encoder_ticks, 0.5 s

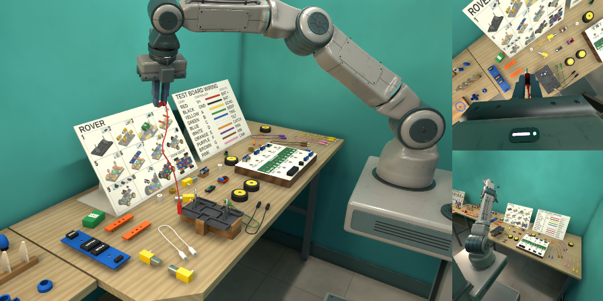R joints -20 49 38 47 -46 87 -100, 652 331 376, 27 -18 -95, -54 -84 1, 10. Torso joints 537. Base. Camera 75 1042 609, 44 -82 -38, -88 -48 2
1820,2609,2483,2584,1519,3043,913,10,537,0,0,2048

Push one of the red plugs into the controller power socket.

1815,2609,2487,2539,1532,3083,886,0,537,0,0,2048
